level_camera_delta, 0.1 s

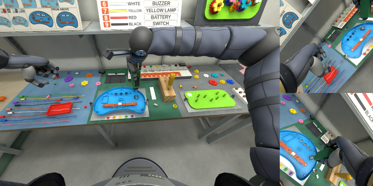R -33 302 389, 4 100 3, -30 -1 95, 36, tips 13 20 124, 22 70 125, 4 71 125, -12 73 121, -28 67 109. L -360 265 293, 0 100 0, -25 0 -97, 7, tips 17 -31 106, 18 -63 108, 7 -43 74, -10 -41 66, -22 -39 59. Base. Head 0 49. Camera 534, 0 75 66, 100 0 0

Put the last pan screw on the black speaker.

R501510501499501500485t510545482i499479494m499487496r500494499l500500500 L500501502500500500501t500500500i500500501m500500499r500500500l500500499 B500500500 E500499
